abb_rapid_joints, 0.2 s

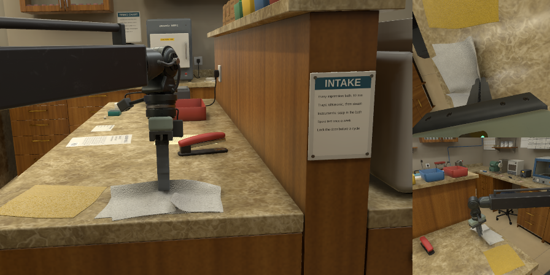R joints -60 355 -4 -98 60, 485 719 923, 0 -15 -99, 0 99 -15, 2. Torso joints 676. Camera 523 -134 1207, 6 98 -21, 100 -7 -3
MoveAbsJ [-60.1,354.9,-4.2,-97.7,59.6], vmax, fine, tool0;
g_MoveTo 2.2;
Set_torso [676.3];

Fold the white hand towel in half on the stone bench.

MoveAbsJ [-60.4,364.2,-4.3,-97.7,60.0], vmax, fine, tool0;
g_MoveTo 25.7;
